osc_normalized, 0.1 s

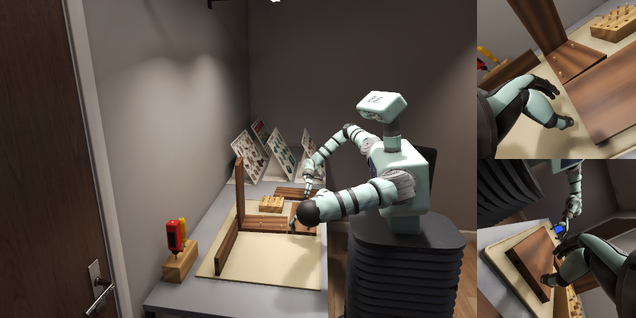R 384 -317 66, 23 45 -86, -12 89 44, 44, tips 12 11 105, 18 68 105, 4 68 105. L 393 5 51, 0 -26 -97, -100 -7 1, 50, tips 13 -8 105, 18 -70 105, 3 -71 105. Base. Camera 349 1390 821, 21 -93 -31, -98 -21 -4

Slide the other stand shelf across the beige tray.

[-0.002, 0.009, -0.047, 0.000, 0.000, 0.000, -0.11, 0.000, 0.000, 0.000, 0.000, 0.000, 0.000, 0.000, 0.000, 0.000, -0.009, -0.006, -0.045, -0.005, 0.014, 0.000, -0.24, 0.000, 0.000, 0.000, 0.000, 0.000, 0.000, 0.000, 0.000, 0.000, 0.000, 0.000, 0.000]
